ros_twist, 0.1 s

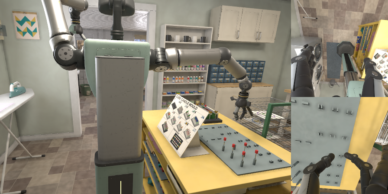R 91 -871 989, 3 -2 -100, 23 -97 2, 24, tips 0 -22 145, 23 102 129, 0 20 147, -23 102 129. L 503 222 1439, 0 0 -100, 0 -100 0, 126, tips 0 76 145, 23 -74 147, 0 -74 147, -23 -74 147. Base. Camera -861 49 1432, 94 -23 -26, -23 -97 3

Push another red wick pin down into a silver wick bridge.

right_twist: {linear: {x: 0.003, y: 0.009, z: 0.006}, angular: {x: -0.02, y: 0.01, z: 0.07}}
right_gripper: {position: 0.024}
right_thumb: {thumb_x: 0.000, thumb_y: 0.000, thumb_z: 0.000}
right_index: {index_x: 0.000, index_y: 0.000, index_z: 0.000}
right_middle: {middle_x: 0.000, middle_y: 0.000, middle_z: 0.000}
right_ring: {ring_x: 0.000, ring_y: 0.000, ring_z: 0.000}
left_twist: {linear: {x: 0.000, y: 0.000, z: 0.000}, angular: {x: 0.00, y: 0.00, z: 0.00}}
left_gripper: {position: 0.126}
left_thumb: {thumb_x: 0.000, thumb_y: 0.000, thumb_z: 0.000}
left_index: {index_x: 0.000, index_y: 0.000, index_z: 0.000}
left_middle: {middle_x: 0.000, middle_y: 0.000, middle_z: 0.000}
left_ring: {ring_x: 0.000, ring_y: 0.000, ring_z: 0.000}
cmd_vel: {linear: {x: 0.000, y: 0.000}, angular: {z: 0.00}}
